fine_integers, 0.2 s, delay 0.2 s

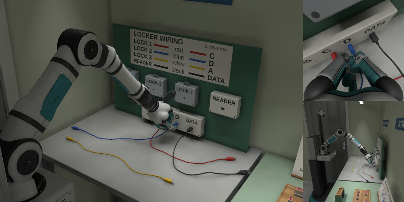R 798 -79 67, 62 -29 -73, -79 -19 -59, 20, tips 0 19 122, -21 6 82, 13 13 149, -13 10 147, 11 13 100. Base. Camera -394 -711 788, 77 48 -41, 53 -85 1
79815,-7905,6717,-20193,18450,-10285,1987,0,1938,12218,-2099,616,8210,1261,1307,14907,-1252,1039,14723,1138,1329,10046,0,0,0

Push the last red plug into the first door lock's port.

79795,-7905,6667,-20202,18460,-10273,3641,0,2659,10996,-1957,641,9185,1640,2240,14850,-1504,2067,14666,1783,947,9395,12,0,0
